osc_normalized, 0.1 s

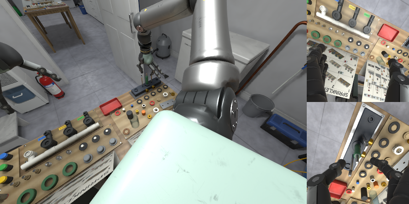R 477 -573 144, 1 0 -100, -98 -18 -1, 51, tips 0 -35 145, 23 102 130, 0 34 147, -23 102 130. L 556 -67 363, 0 0 -100, 0 -100 0, 126, tips 0 76 145, 23 -74 147, 0 -74 147, -23 -74 147. Camera 96 -67 622, 33 -52 -79, -84 -54 0

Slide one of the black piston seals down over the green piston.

[0.000, 0.003, 0.047, 0.000, 0.000, 0.000, 0.18, 0.000, 0.000, 0.000, 0.000, 0.000, 0.000, 0.000, 0.000, 0.000, 0.000, 0.000, 0.000, 0.000, 0.000, 0.000, 0.000, 0.000, 0.000, -1.00, 0.000, 0.000, 0.000, 0.000, 0.000, 0.000, 0.000, 0.000, 0.000, 0.000, 0.000, 0.000]
